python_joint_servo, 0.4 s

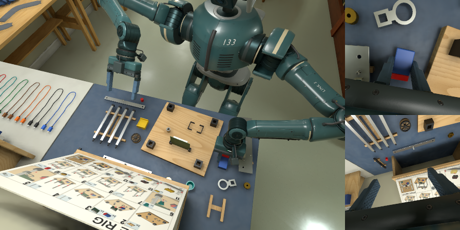R joints 142 56 -123 128 -97 63 -116, 460 -199 264, 64 10 -77, -16 99 -1, 99. L joints 94 59 -112 126 -115 72 -94, 406 238 22, 25 6 -97, 23 -97 0, 33. Torso joints 350. Base. Camera 697 226 805, -40 -33 -86, -55 83 -6
right.servo_j([2.474, 0.979, -2.142, 2.238, -1.694, 1.096, -2.027])
right.gripper.move(0.099)
left.servo_j([1.637, 1.024, -1.951, 2.194, -2.011, 1.262, -1.639])
left.gripper.move(0.033)
torso.move(0.350)
base.move(0.000, 0.000, 0.000)

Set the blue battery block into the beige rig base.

right.servo_j([2.473, 0.980, -2.142, 2.237, -1.694, 1.096, -2.028])
left.servo_j([1.676, 0.971, -1.886, 2.216, -1.903, 1.366, -1.460])
left.gripper.move(0.000)
